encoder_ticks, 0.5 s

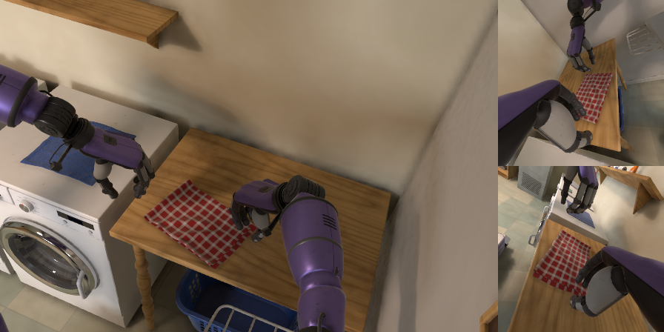R joints 102 65 -101 87 121 -59 -50, 791 -504 82, 1 0 -100, 45 89 1, 40, tips 26 49 218, 37 115 219, 7 115 219, -22 116 213, -48 119 191. L joints 128 12 -121 101 98 -30 33, 708 -103 156, 0 0 -100, -57 82 0, 47, tips 26 -46 217, 37 -118 219, 7 -118 219, -22 -120 213, -48 -123 191. Torso joints 378. Camera -44 -713 1222, 68 19 -70, 36 -93 9
3213,2783,901,3039,3421,1381,1477,40,26,49,218,37,115,219,7,115,219,-22,116,213,-48,119,191,3501,2188,668,3197,3159,1702,2429,47,26,-46,217,37,-118,219,7,-118,219,-22,-120,213,-48,-123,191,378

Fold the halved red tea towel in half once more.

3218,2787,901,3041,3414,1378,1495,40,27,50,218,37,115,219,7,116,219,-22,116,213,-48,119,191,3500,2188,668,3197,3158,1704,2430,46,26,-45,217,37,-118,219,7,-118,219,-22,-120,213,-48,-123,191,379
